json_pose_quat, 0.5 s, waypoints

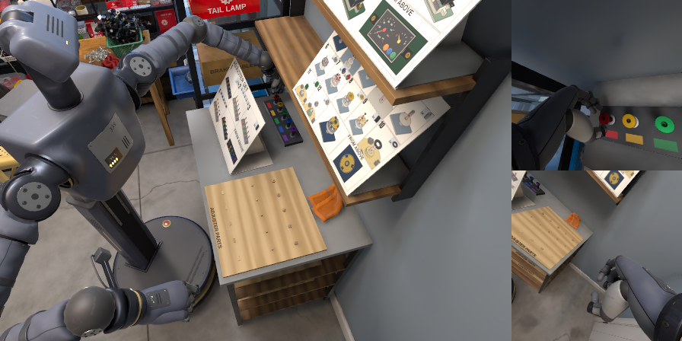R 441 -300 352, 0 0 -100, 76 65 0, 11, tips 17 28 107, 17 66 108, 6 43 74, -10 40 66, -21 39 60. L 383 742 90, -5 -13 -99, -37 -92 14, 30, tips 15 -24 124, 24 -69 125, 6 -70 126, -10 -40 66, -21 -39 60. Base. Camera 661 -401 1082, -19 55 -81, 95 31 -1
{"right": {"position": [0.441, -0.300, 0.352], "rotation": [0.002, -0.420, -0.908, -0.001], "gripper": 0.011, "thumb": [0.017, 0.028, 0.107], "index": [0.017, 0.066, 0.108], "middle": [0.006, 0.043, 0.074], "ring": [-0.010, 0.040, 0.066], "little": [-0.021, 0.039, 0.060]}, "left": {"position": [0.383, 0.742, 0.090], "rotation": [0.068, 0.979, -0.190, -0.015], "gripper": 0.030, "thumb": [0.015, -0.024, 0.124], "index": [0.024, -0.069, 0.125], "middle": [0.006, -0.070, 0.126], "ring": [-0.010, -0.040, 0.066], "little": [-0.021, -0.039, 0.060]}, "base": [0.000, 0.000, 0.000]}

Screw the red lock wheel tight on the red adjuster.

{"right": {"position": [0.442, -0.300, 0.352], "gripper": 0.012, "middle": [0.006, 0.043, 0.073], "little": [-0.021, 0.039, 0.059]}, "left": {"position": [0.382, 0.743, 0.076], "rotation": [0.068, 0.967, 0.244, 0.018], "index": [0.024, -0.070, 0.126], "middle": [0.006, -0.069, 0.126]}}
